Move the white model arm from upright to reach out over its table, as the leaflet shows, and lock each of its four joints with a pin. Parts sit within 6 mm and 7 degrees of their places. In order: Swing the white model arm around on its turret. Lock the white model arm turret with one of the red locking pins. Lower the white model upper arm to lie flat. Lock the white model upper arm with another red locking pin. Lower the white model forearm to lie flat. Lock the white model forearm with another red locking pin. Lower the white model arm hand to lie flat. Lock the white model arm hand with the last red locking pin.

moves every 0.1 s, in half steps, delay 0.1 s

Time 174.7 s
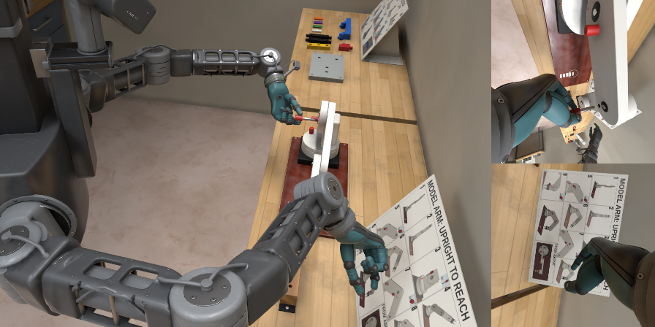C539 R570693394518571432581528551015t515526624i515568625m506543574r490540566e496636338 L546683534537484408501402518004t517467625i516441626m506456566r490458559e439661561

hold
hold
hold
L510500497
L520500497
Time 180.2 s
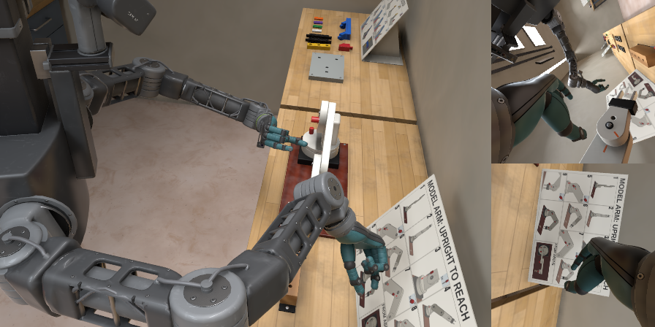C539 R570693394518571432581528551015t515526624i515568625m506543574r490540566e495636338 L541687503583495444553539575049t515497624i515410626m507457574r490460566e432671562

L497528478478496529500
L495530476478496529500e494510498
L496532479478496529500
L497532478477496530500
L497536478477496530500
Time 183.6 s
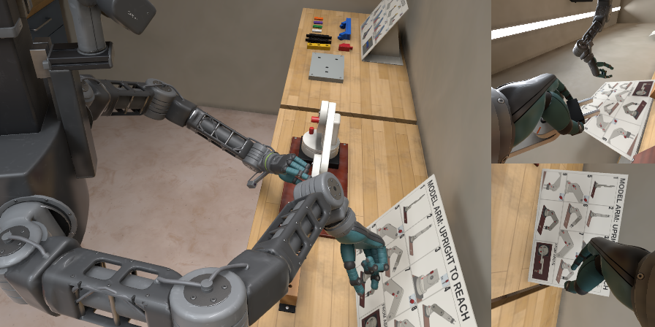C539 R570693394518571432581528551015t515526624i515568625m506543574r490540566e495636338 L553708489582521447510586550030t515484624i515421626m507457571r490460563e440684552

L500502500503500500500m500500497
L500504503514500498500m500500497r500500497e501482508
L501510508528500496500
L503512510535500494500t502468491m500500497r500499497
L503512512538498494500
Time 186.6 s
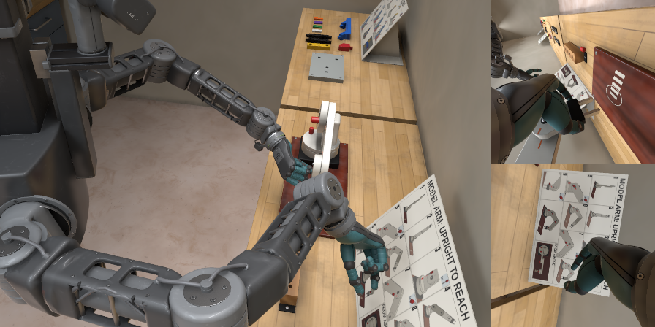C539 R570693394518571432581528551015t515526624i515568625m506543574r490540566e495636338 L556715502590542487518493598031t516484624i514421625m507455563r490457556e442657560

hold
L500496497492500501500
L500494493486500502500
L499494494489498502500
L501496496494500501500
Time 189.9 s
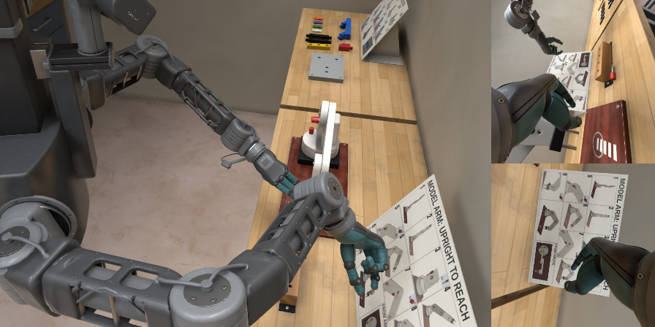C539 R570693394518571432581528551015t515526624i515568625m506543574r490540566e495636338 L541718489566575497465534587013t515473624i515434625m506457574r490459566e436655563

L498504476480478523500r500500499
L498506476482478524500
L499504474482478524500
L498504476483478522500
L497506478483478522500
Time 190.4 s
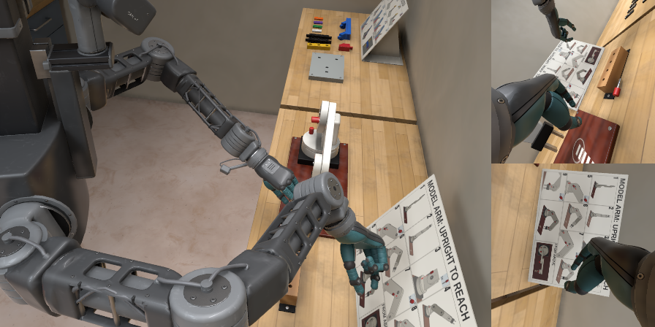C539 R570693394518571432581528551015t515526624i515568625m506543574r490540566e495636338 L540719482548587494440538570013t515473624i515433625m506457574r490460566e441656561

L498504476480478523500
L500504477480478523500
L500504477482478524500
L498506476482478524500
L498506476480480523500
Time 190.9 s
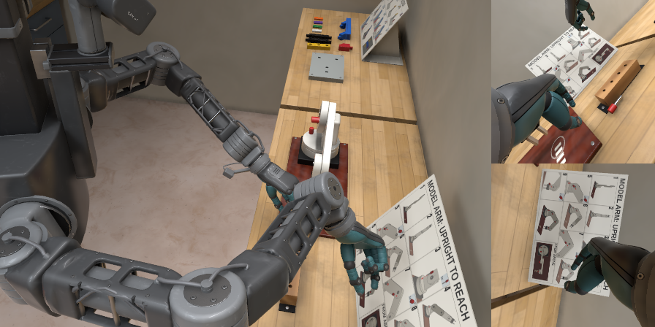C539 R570693394518571432581528551015t515526624i515568625m506543574r490540566e495636338 L539721476530594486420533549013t515473624i515433625m506457574r490460566e445658558

L497506478481480521500
L499506479483478522500
L500508477482478524500
L499510479482478524500
L497520478483480522500
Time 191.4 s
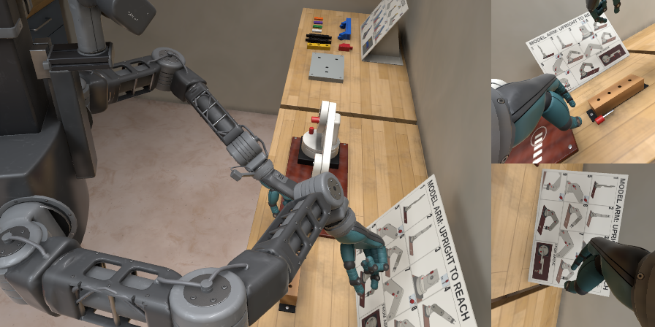C539 R570693394518571432581528551015t515526624i515568625m506543574r490540566e495636338 L538723469514595474406521527013t515473624i515433625m506457574r490460566e449660555

L497534478485482519500e515518484
L498546483e511522486
L499544492498496503500e506522489
L497532498
L498512499
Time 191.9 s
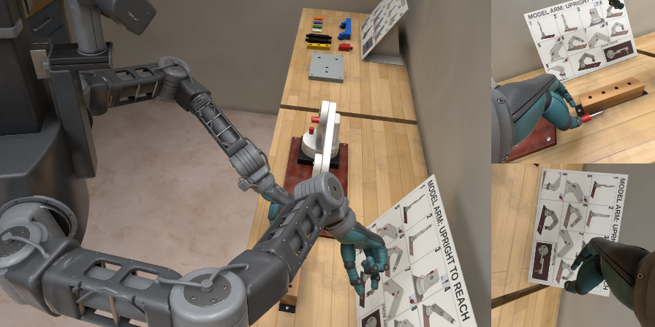C539 R570693394518571432581528551015t515526624i515568625m506543574r490540566e495636338 L537732464505594465401510513013t515473624i515433625m506457574r490460566e452666551

L500504500
hold
hold
hold
L499508494
L497518488
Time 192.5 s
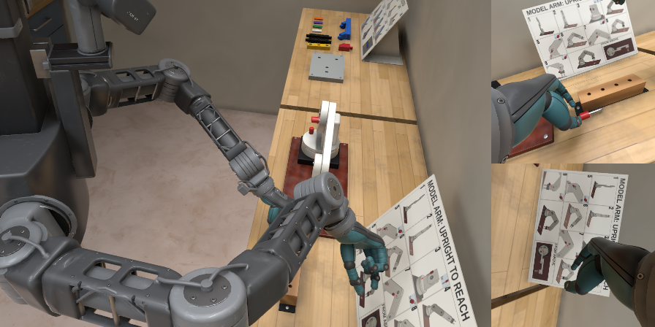C539 R570693394518571432581528551015t515526624i515568625m506543574r490540566e495636338 L536734464505593465401510513013t515473624i515433625m506457574r490460566e452667550

L497524488
L499522492
L499518494
L500514497
L498510499
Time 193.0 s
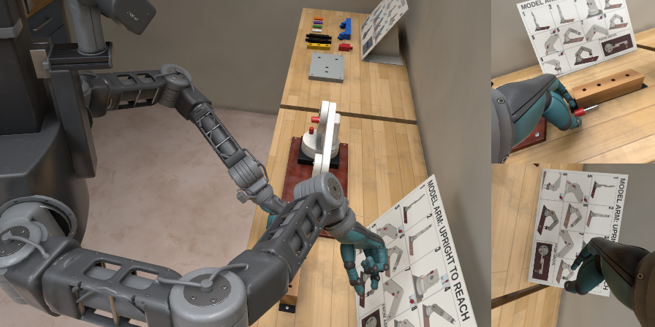C539 R570693394518571432581528551015t515526624i515568625m506543574r490540566e495636338 L536739462505593465401510513013t515473624i515433625m506457574r490460566e453670548

L500506500
hold
L500502500
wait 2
L501502498t500495500i500503500
L500500497
L500500497t500495500i500503500
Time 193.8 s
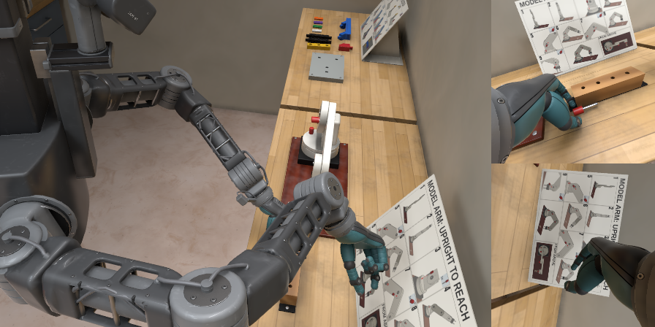C539 R570693394518571432581528551015t515526624i515568625m506543574r490540566e495636338 L536740461505593465401510513013t515473625i515434625m506457574r490460566e453671548

Lt500495500i500504500
Lt500495500
Lt500495500i500504500
Lt500497500i500504500
Lt500497499i500503499
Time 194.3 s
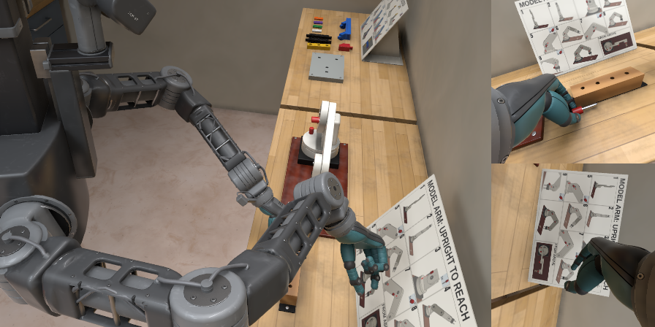C539 R570693394518571432581528551015t515526624i515568625m506543574r490540566e495636338 L536740461505593465401510513003t515465625i516438625m506457574r490460566e453671548

Lt500493497i501507497m500500498r500500498
Lt501488496i502511496m501500497r500500497
hold
Lm500500497r500500497
Lm500500497r500500497
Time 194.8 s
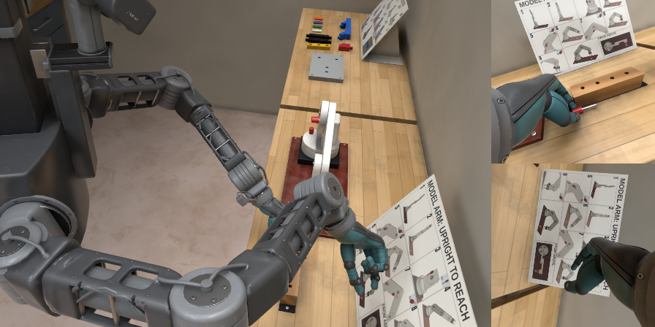C539 R570693394518571432581528551015t515526624i515568625m506543574r490540566e495636338 L536740461505593465401510513001t515464624i516439625m507457572r490460563e453671548

Lm500500497
Lm500500497r500500497
L501502498
Lm500500497r500499497
hold
Lm500500497
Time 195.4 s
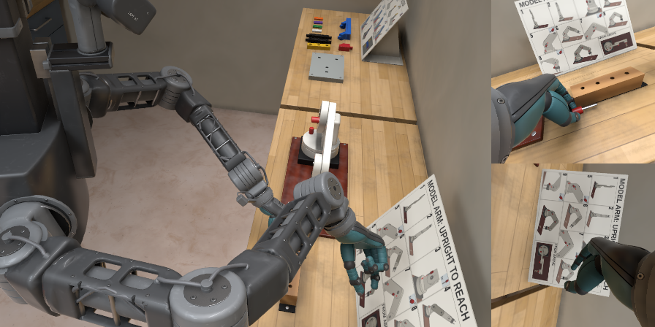C539 R570693394518571432581528551015t515526624i515568625m506543574r490540566e495636338 L536740461505593465401510513001t515464624i516439625m507456566r490459558e453671548

Lr500499499
L498498503
L490490510m500499498r500499499
L484484518
L480484523
L483488519t502491497i501508498r499499500
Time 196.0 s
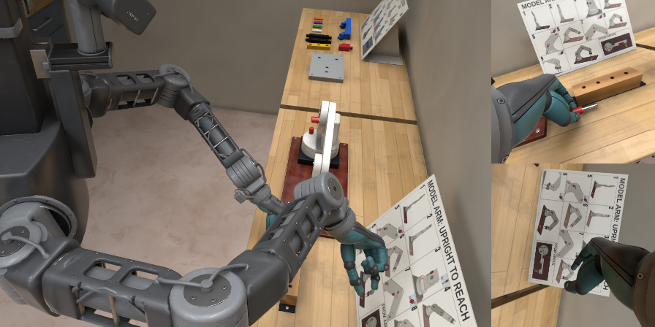C539 R570693394518571432581528551015t515526624i515568625m506543574r490540566e495636338 L534739463505593465401510513002t515464624i516439625m507456563r490458556e451670550

L490494510t501495498i500504499
L495498504t501496499i500503499m500500502r500500501
Li500504499m500500503r500501502
L500500500
Lm500500502r500501502
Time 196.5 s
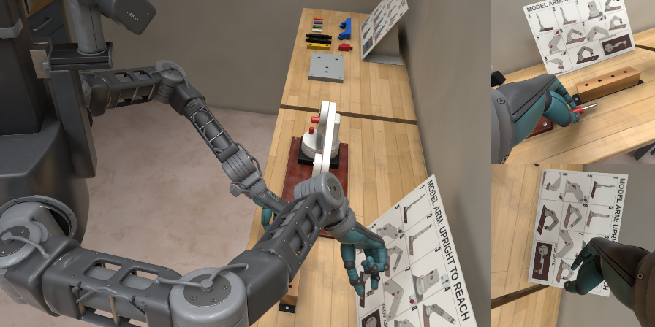C539 R570693394518571432581528551015t515526624i515568625m506543574r490540566e495636338 L532737466505593465401510513002t516464624i515438625m507456564r490457557e448669553

hold
L499488502
L495464506e496472512
L495440514500498500500
L494424518500496500500
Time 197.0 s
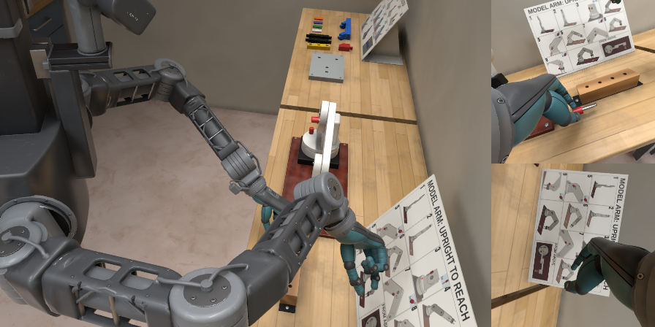C539 R570693394518571432581528551015t515526624i515568625m506543574r490540566e495636338 L531734466505593465401510513002t516464624i515438625m507456566r490458559e448667554

L494414518500490500500
L498400519499482502500
L501392521499476502500e487456513
L503388522499472502500t500495498i501507498m500500501e494452508
L503390525499470502500t500493498i501508498m499500500e495452506
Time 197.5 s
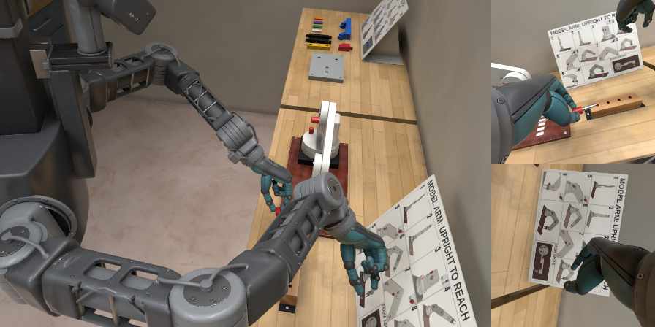C539 R570693394518571432581528551015t515526624i515568625m506543574r490540566e495636338 L530709471509593465401510500002t516464624i515438625m507456566r490458559e444657559

L501392526499468504500t500492498i501509498m500500499r500499499
L502394527499464504500t501491497i502509497m500500498r500499498
L504404531500462503500t501490497i502510497m500499498
L504416531499462502500t501489496i502511496m500499498r500499498
L503432530499462502500e509468492
